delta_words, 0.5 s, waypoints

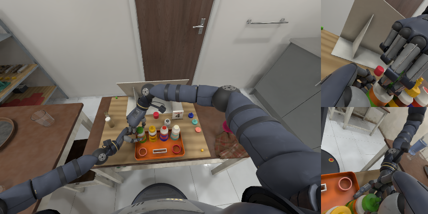R -113 558 305, 0 100 0, -69 0 -73, 31, tips 15 22 125, 24 68 126, 6 67 126, -10 40 66, -21 39 59. L -116 614 307, 92 35 19, 21 0 -98, 38, tips 15 -17 124, 21 -71 126, 4 -71 125, -12 -69 122, -28 -88 110. Base. Camera 701, 0 77 64, 100 0 0

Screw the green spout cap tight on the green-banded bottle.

R right 1 tipaway 0 close 19t503532490i498484495m499486494r500500494l501501495 L right 1 tipaway 0 close 14t502471492i500517495m501511497r500504499l500499500 B500500500
